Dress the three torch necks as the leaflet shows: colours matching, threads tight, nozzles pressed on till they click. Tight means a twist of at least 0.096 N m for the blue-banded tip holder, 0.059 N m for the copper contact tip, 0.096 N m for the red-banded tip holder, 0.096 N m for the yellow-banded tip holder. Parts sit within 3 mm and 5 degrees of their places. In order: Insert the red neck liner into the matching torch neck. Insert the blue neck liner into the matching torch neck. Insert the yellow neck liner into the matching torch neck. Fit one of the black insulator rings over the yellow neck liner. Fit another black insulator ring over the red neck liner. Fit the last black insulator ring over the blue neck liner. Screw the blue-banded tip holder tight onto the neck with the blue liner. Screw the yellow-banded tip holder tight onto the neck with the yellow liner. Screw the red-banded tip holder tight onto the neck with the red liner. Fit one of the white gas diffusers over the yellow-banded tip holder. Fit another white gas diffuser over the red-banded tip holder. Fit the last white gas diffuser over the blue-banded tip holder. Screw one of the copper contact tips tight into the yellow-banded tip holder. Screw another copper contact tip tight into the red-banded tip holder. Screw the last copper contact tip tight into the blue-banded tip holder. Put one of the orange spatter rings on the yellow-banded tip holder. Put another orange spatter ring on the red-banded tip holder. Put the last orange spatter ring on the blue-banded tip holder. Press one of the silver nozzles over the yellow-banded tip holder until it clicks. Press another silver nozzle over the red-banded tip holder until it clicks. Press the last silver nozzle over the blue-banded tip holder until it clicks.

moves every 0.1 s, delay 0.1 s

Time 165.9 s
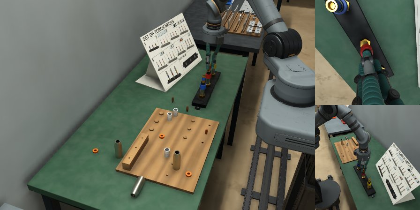C535 R569687602501600500401501511015e590573564

hold
R500500500500524500500
R500500500500548501500
R500500500500555501500
R500500500500556500500
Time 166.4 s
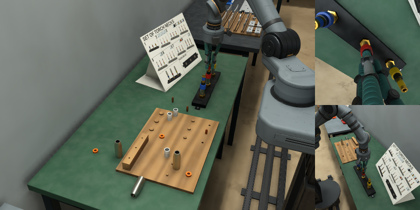C535 R569687602500600500422500563015e589572564

R500500500499556500500
R500500500500557500500e500500501
R500500500500557500500
R500500500500557501500
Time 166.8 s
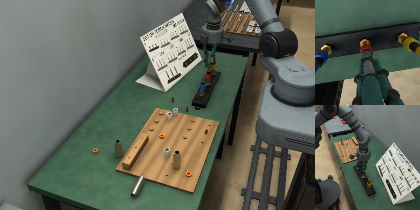C535 R569687602501600499497501600015e588572564

R500500500500556501500
R500500500500557501500
R500500500500557500500
R500500500500556500500
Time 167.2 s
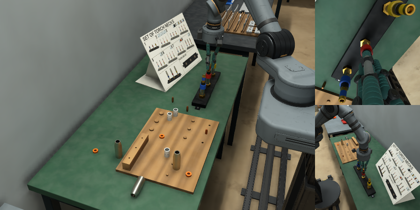C535 R569687602501600499574500567015e586572564

R500500500500556500500
R500500500500557500500
R500500500500557500500
R500500500500557500500
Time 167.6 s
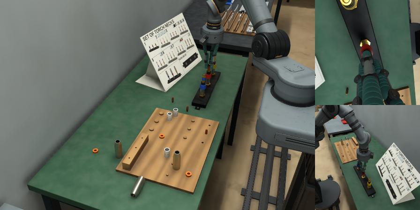C535 R569687602500600499599500487015e585572564

R500500500500556500500
R500500500500556500500
R501500500500556500500
R501500500500557500500
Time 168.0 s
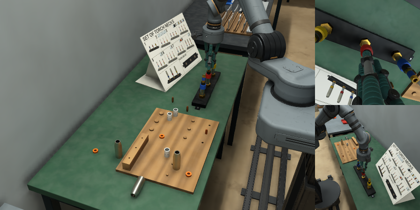C535 R569687602499600499554499416015e583572562

R501500500500556500500
R501500500500556500500
R501500500500557500500
R501500500500557500500
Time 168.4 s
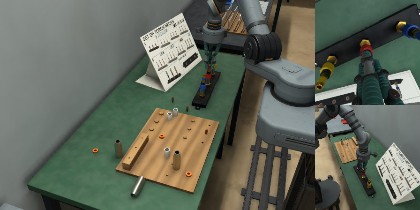C535 R569688602499600499472499404015e581573561

R501500500500556499500
R501500500500552499510
R501500500500533500507
R500500500500511500500
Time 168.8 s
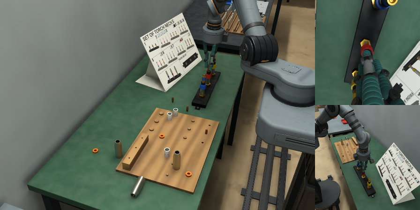C535 R569688602500600500416500446023e580574560

hold
R499500500500496500500
R499500500500475500500
R500500500500453500500e505496505
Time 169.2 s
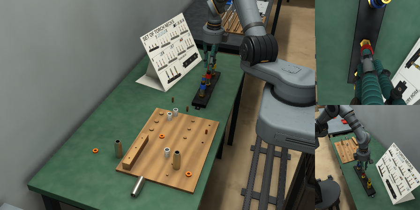C535 R569688602500600500425500434022e580574560

R500500500500444500500
R501500500500443500500
R500500499500442500500
R499500500500442500500
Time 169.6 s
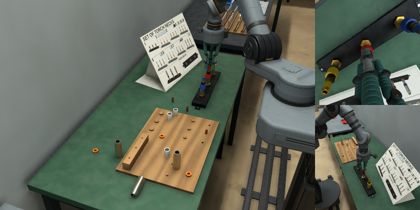C535 R569688602500600500501500400022e582573561

R500500500500443500500
R501500500499443500500
R500500500499442500500
R499500501500442501500
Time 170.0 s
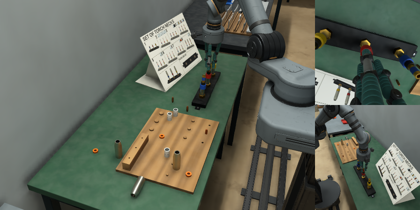C535 R569688602500600499578499437022e583572563

R500500500500443501500
R500500500500443500500
R500500500500443500500
R500500500500442500500
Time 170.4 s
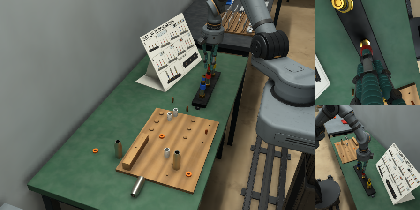C535 R569688602500600499598500520022e585572563

R500500500499442500500
R500500500499442500500
R500500500500443500500
R500500500500443500500
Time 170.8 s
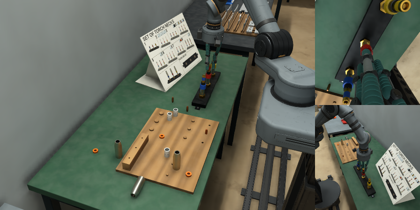C535 R569688602500600499547501588022e587572564

R500500500500443500500
R500500500500443500500
R500500500500442500500
R500500500500443500500
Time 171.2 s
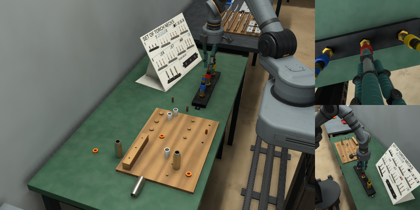C535 R569688602501600500462501592022e588572564

R500500500500443500500
R500500500500442500500
R500500500500442500500
R500500500500446500478
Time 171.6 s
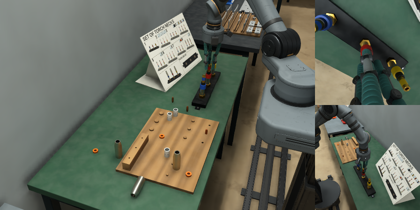C535 R569688602500600500404500529022e590573564

R500500500500467500500
R500500500500489500500
hold
R500500500
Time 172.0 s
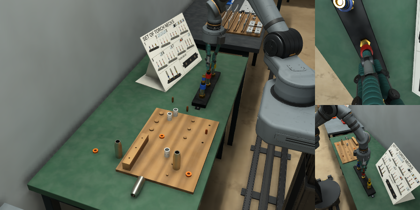C535 R569688602500600500400500500015e590573564

hold
hold
hold
R500500500500525500500
R500500500500549500500
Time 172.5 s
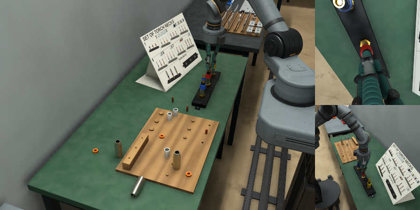C535 R569688602500600500401500515015e590573564

R500500500500557500500
R500500500500557500500e500501500
R500500500500557500500
R500500500500558501500
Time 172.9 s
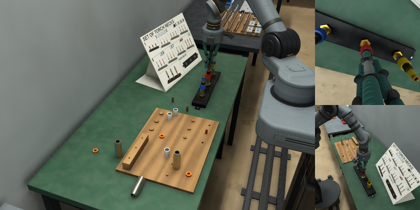C535 R569688602501600500448501585015e589573564

R500500500500558501500
R500500500500557500500
R500500500499558500500
R500500500500558501500
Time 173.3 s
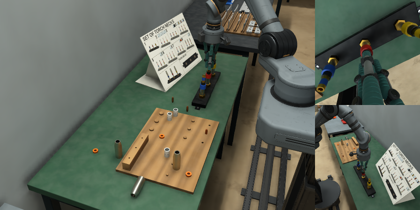C535 R569688602501600499533501594015e587573564

R500500500500557500500
R500500500500557500500
R500500500500558500500
R500500500500558500500
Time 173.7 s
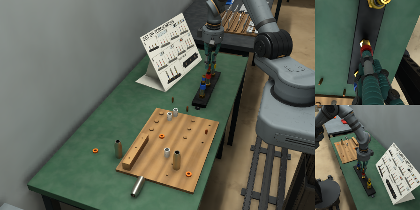C535 R569688602500600499594500534015e586572564

R500500500500557500500
R500500500500557500500
R500500500500558500500
R500500500501558500500
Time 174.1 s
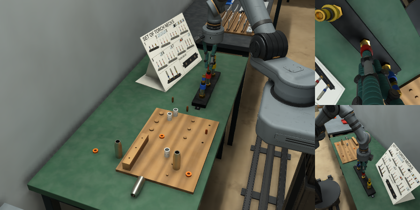C535 R569688602500600499586499449015e584573563

R500500500501557500500
R500500500500557500500
R500500500500557500500
R500500500500558500500
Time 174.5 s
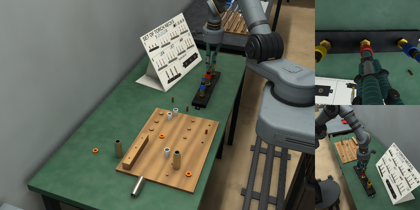C535 R569688602500600499517499401015e582573562

R500500500500558500500
R500500500500557500500
R501500500500557500500e499500498
R501500500500553500510
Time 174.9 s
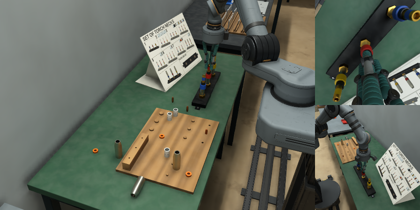C535 R569688602500600499435499424015e581574560

R501500500500533500507
R500500500500512500500
hold
R500500500500496500500
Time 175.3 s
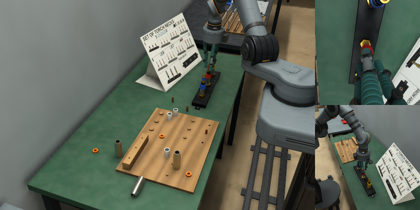C535 R569688602500600499415499448025e580574560

R500500500500476500500
R500500500500455500500
R500500500500446500500
R500500500500445500500
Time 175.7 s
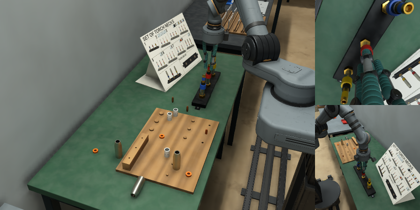C535 R569688602500600499457499410022e581573561

R500500500500445500500
R500500500500444500500
R500500500500444500500
R500500500500445500500
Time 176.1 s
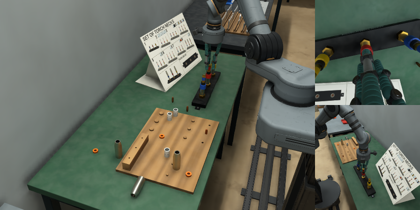C535 R569688602500600499539499408022e582573562

R500500500500445500500
R500500500500444500500
R500500500500444500500
R500500500499445500500
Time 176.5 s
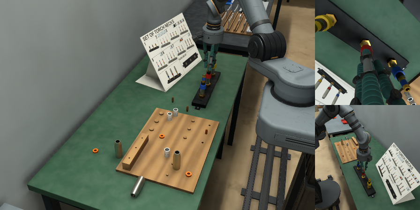C535 R569688602500600500595499468022e584572563

R500500500499445500500
R500500500500445501500
R500500500500444501500
R500500500500444500500
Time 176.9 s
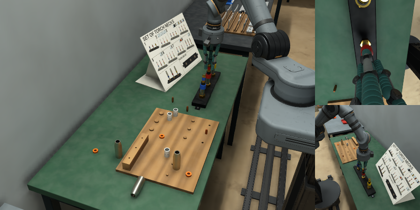C535 R569688602500600500587500550022e586572564

R500500500500445500500
R500500500500445500500
R500500500500445499500
R500500500500444499500
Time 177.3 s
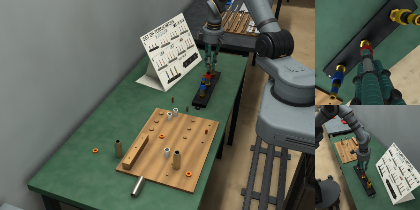C535 R569688602500600500520500598022e587572564

R500500500499444500500
R500500500499445500500
R500500501500445500500
R500500500500445500500
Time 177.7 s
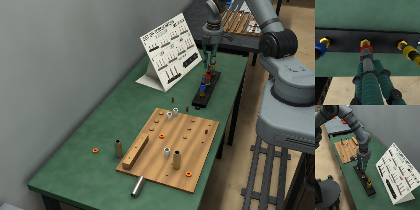C535 R569688602501600499439501579022e588573564

R500500500500445500500
R500500500500448500478
R500500500500468500500
R500500500
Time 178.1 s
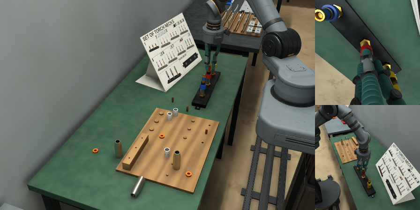C535 R569688602501600500402501522017e589573564

hold
hold
hold
hold
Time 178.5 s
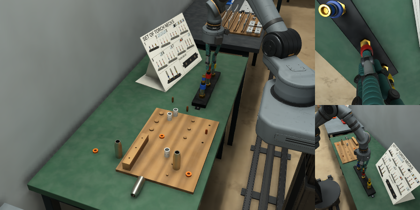C535 R569688602500600500402501521015e590573564

hold
R500500500500522500500e503501500
R500500500500544500500
R500500500500552501500
R500500500500552500500
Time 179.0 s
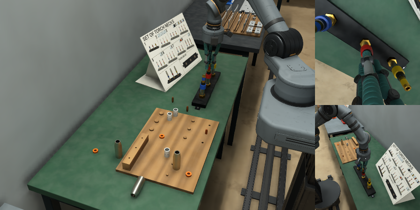C535 R569688602500600500427500568015e590573565

R500500500500552500500
R500500500500553500500
R500500500500552500500
R500500500500552500500
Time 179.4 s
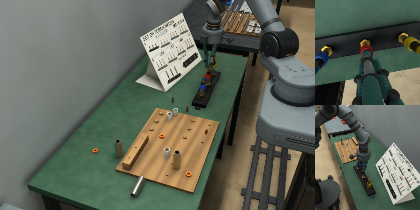C535 R569688602501600499498501600015e588573564

R500500500500552500500
R500500500500553500500
R500500500500553500500
R500500500500553500500
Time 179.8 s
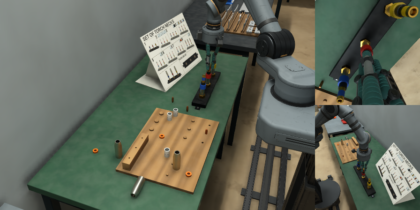C535 R569688602501600499570500571015e586572564

R500500500500552500500
R500500500500552500500
R500500500500552500500
R500500500500553500500
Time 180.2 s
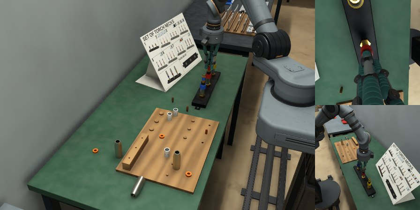C535 R569688602500600499600500499015e585572564

R500500500500553500500
R500500500500552500500
R500500500501553500500
R500500500501550500500
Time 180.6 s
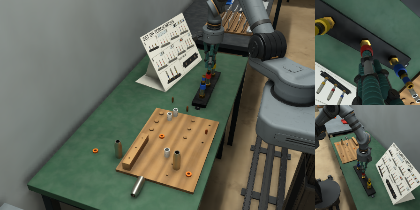C535 R569688602500600499569499427015e583573563

R500500500500537500500
R500500500500524500500
R500500500500519500500
R500500500500518500500
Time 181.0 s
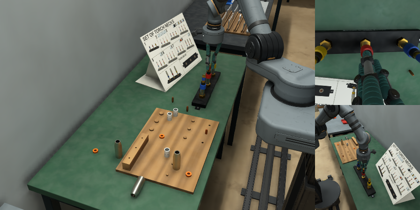C535 R569688602500600499530499405015e582573562

R500500500500518500500
R500500500500517500500
R500500500500512500500
R500500500500499500500
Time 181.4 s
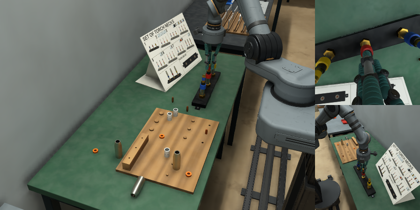C535 R569688602500600499507499400015e582573562

hold
hold
hold
hold
R500500500500517500500
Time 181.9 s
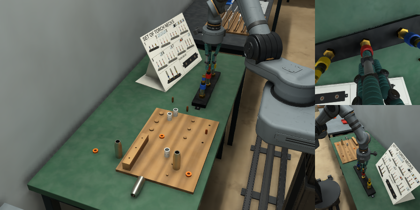C535 R569688602500600499511499401015e582573562

R500500500500531500500
R500500500500522500500
R500500500500509500510
R500500500500502500509
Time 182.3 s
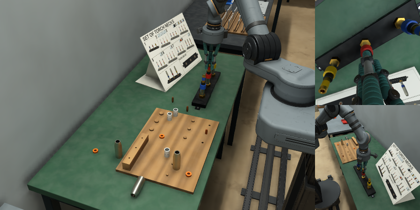C535 R569688602500600499482499402016e581573561

hold
R500500499
hold
hold
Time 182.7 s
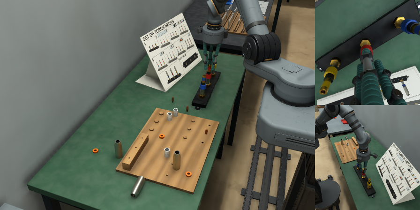C535 R569688602500600499481499402024e581573561

hold
R500483500500500500511
R499466499500498500500
R495458493500487500500
R490462485500474500500
